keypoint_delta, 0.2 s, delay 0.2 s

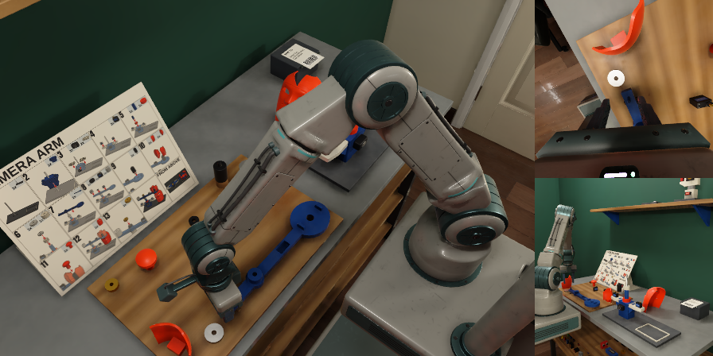R -92 855 363, 1 100 0, -55 1 83, 50. Base. Camera 946, 0 78 63, 100 0 0

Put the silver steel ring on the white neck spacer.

R481528470499499500499499500 B500500500
